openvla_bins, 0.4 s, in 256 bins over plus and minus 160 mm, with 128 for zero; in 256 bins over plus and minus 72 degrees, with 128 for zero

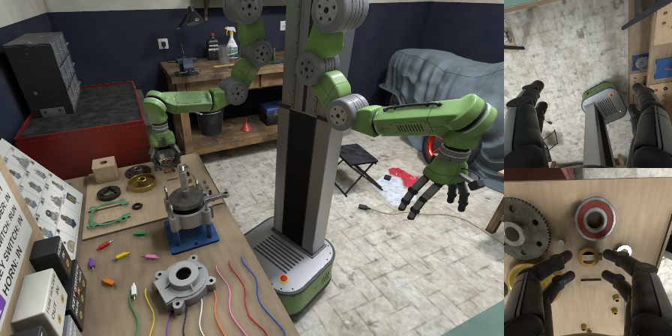R -344 -17 1172, 1 85 52, 92 -22 33, 44, tips 18 -30 146, 18 30 146, -18 30 146, -18 -29 146. L 474 102 760, 1 85 52, -98 11 -17, 126, tips 18 74 147, 18 -74 147, -18 -74 147, -18 74 147. Base. Camera 645, -1 -85 -52

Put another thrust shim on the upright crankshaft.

129 141 136 128 128 128 90 128 128 128 128 128 128 128 128 128 128 128 128 128 128 128 128 128 128 255 128 128 128 128 128 128 128 128 128 128 128 128 128 128 128
